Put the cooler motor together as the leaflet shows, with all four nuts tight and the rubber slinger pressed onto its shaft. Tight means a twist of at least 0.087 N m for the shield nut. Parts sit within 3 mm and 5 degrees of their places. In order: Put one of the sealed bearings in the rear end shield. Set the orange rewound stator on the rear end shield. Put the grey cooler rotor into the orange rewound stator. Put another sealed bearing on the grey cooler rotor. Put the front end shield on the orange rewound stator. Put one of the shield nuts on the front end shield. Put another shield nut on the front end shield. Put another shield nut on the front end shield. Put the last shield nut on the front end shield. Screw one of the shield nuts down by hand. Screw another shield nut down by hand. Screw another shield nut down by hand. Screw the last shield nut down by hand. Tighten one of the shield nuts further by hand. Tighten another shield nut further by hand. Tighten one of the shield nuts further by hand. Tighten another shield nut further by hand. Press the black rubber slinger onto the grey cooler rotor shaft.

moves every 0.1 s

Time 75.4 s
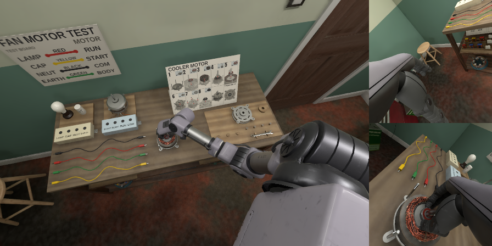C565 R476721334500600500400500496024t515524624i522564625m505563625r488542556l472540551e556652283 L423689164500600500591500458096t515512623i526395624m505394625r484394622l460398603e494608097 E443565

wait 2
Rt500508498i500496499m500496498
Rt500499500i500499500m500499500
Ri500501500m500501500
hold
Rt501500500i500501500m500501500
Rt500499500i500501500m500502500
Rt500496500i501506500m500506500
Rt500495500i501508500m500511500r500498505l500499504
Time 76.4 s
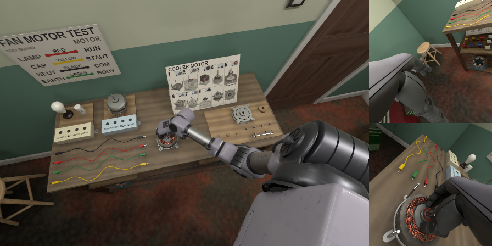C565 R476721334500600500400500496030t516521624i522568625m505565624r488542556l472540551e556652283 L423689164500600500591500458096t515512623i526395624m505394625r484394622l460398603e494608097 E443565

Rm500512500r500499505
Rt499495500m500513501r500500506l500499505
Rt499493500i500505500m500512502r500499506l500499504
Rm500512503l500499504
